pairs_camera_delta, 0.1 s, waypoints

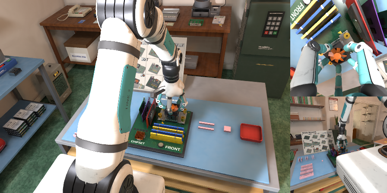R 123 42 987, 10 76 65, 29 -64 71, 58, tips 0 -40 146, 34 -12 146, 21 29 146, -21 29 146, -34 -12 147. Base. Camera 792, -10 -75 -65

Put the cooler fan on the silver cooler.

position x=+0 y=+3 z=+2 rotation rx=+0.0 ry=+0.2 rz=+0.1 grip=-15 thumb thumb_x=+0 thumb_y=+14 thumb_z=-5 index index_x=-17 index_y=+4 index_z=-7 middle middle_x=-7 middle_y=-16 middle_z=-7 ring ring_x=+6 ring_y=-14 ring_z=-6 little little_x=+19 little_y=+5 little_z=-8 | base forward=+0 left=+0 turn_left=+0.0
